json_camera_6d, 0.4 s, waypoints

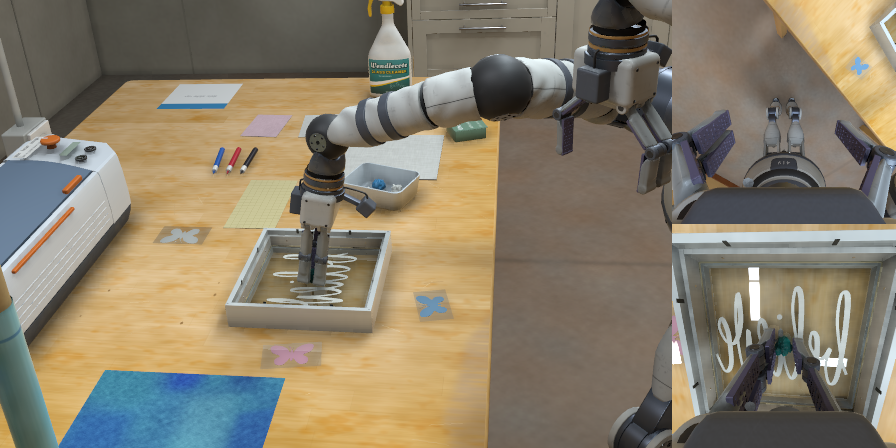R -36 73 1400, -11 89 45, 16 -43 89, 22. L 323 -65 1028, 7 87 49, -57 -36 74, 120. Camera 773, -8 -87 -48
{"right": {"position": [-0.036, 0.073, 1.400], "rotation": [-0.981, -0.167, 0.100, 0.164, -0.430, 0.888], "gripper": 0.022}, "left": {"position": [0.323, -0.065, 1.028], "rotation": [-0.820, 0.331, -0.468, -0.568, -0.363, 0.739], "gripper": 0.120}}

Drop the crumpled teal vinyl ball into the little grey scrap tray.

{"right": {"position": [-0.025, 0.008, 1.391], "rotation": [-0.979, -0.170, 0.109, 0.173, -0.428, 0.887], "gripper": 0.016}, "left": {"position": [0.323, -0.065, 1.028], "rotation": [-0.820, 0.331, -0.468, -0.568, -0.363, 0.739], "gripper": 0.120}}
